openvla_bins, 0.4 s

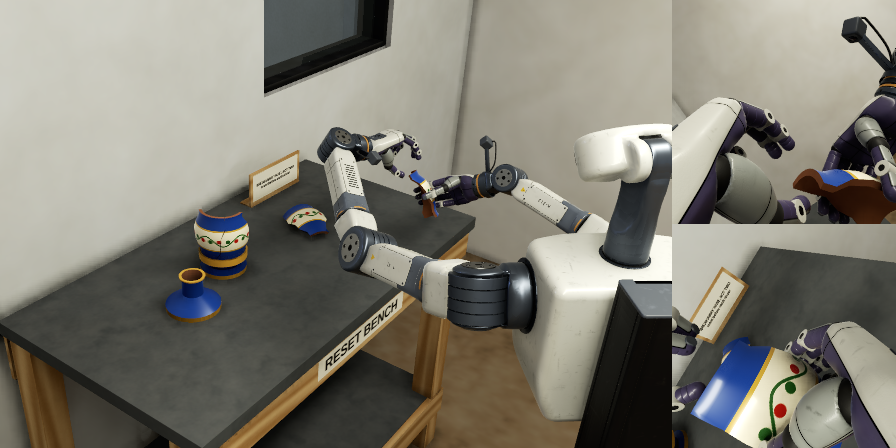R 218 -76 1943, -95 30 -3, -7 -14 99, 83, tips 14 -8 124, 22 89 125, 4 91 125, -13 94 122, -28 88 110. L 178 -149 1914, 54 54 64, -60 78 -16, 44, tips 15 -17 124, 24 -76 126, 6 -77 126, -10 -40 66, -21 -39 60. Base. Camera 1879, 4 -87 -49

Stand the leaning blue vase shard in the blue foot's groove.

128 128 128 128 128 128 180 128 128 128 128 128 128 128 128 128 128 128 128 128 128 128 128 128 128 128 128 128 118 128 128 128 128 128 128 128 128 128 128 128 128 128 128 128 128 128 128
